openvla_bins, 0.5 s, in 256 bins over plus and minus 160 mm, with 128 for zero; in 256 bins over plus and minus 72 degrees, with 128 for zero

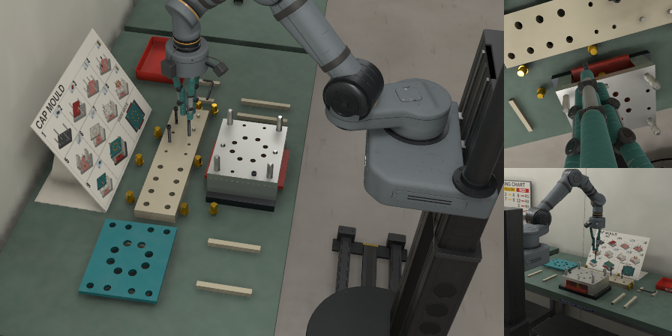R -159 -142 1703, -5 72 70, -32 -67 67, 12. Base. Camera 1304, 4 -72 -70

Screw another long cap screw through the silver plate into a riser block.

171 143 98 131 72 73 18 128 128 128
